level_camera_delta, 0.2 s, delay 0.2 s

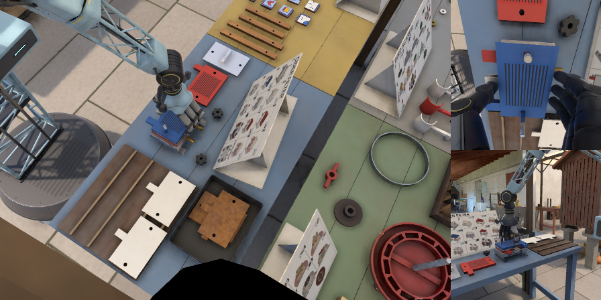R -140 1129 642, -1 100 0, 86 0 -51, 108, tips 0 -69 176, 30 63 178, 0 63 178, -30 62 178. Base. Camera 1222, 3 91 41, 100 -3 0

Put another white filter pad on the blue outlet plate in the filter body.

R483471441500500499518t500491500i500512500m500512500r500512500 B500500500
